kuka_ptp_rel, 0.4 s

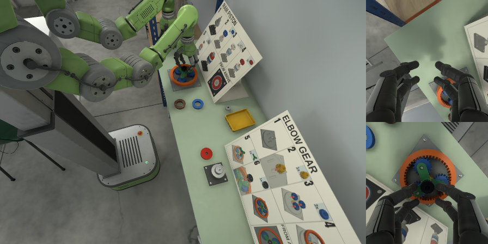R joints -34 30 17 59 131 132 38, 525 105 77, 0 0 -100, -62 79 0, 35, tips 19 -25 146, 18 26 146, -18 25 147, -18 -25 147. L joints 10 -5 45 76 113 157 -112, 488 271 96, 0 0 -100, 82 -57 0, 32, tips 18 24 147, 18 -24 147, -18 -24 147, -18 23 147. Torso joints 755. Base. Camera 288 -533 727, 16 44 -88, 95 -32 1

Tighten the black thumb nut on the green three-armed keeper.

R: PTP_REL {A1 -1.33, A2 -4.16, A3 6.77, A4 -2.89, A5 0.26, A6 -0.21, A7 -48.42}
R: GRIP(35.5)
L: GRIP(32.0)
